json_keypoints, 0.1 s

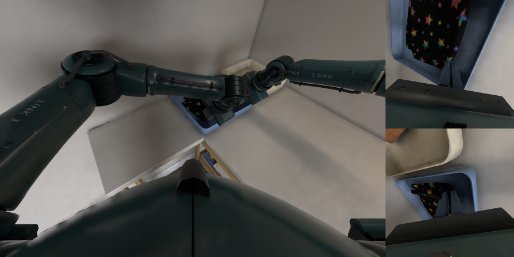R 588 -190 837, 35 33 -88, -75 -46 -47, 8. L 494 -64 837, 43 17 -89, -70 -55 -45, 3. Base. Head 0 52. Camera 105 0 1248, 62 0 -78, 0 -100 0
{"right": {"points": [545.7, -229.5, 942.5, 598.1, -183.3, 843.9, 577.5, -196.1, 830.8]}, "left": {"points": [442.1, -84.1, 943.0, 486.2, -70.1, 831.7, 502.0, -57.7, 841.8]}, "base": [0.0, 0.0, 0.000], "head": [0.001, 0.900]}

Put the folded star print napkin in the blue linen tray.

{"right": {"points": [545.2, -230.9, 939.4, 593.3, -186.7, 838.0, 574.9, -198.4, 827.1]}, "left": {"points": [443.1, -85.6, 940.5, 481.5, -73.7, 826.8, 499.7, -59.9, 837.1]}, "head": [0.003, 0.898]}
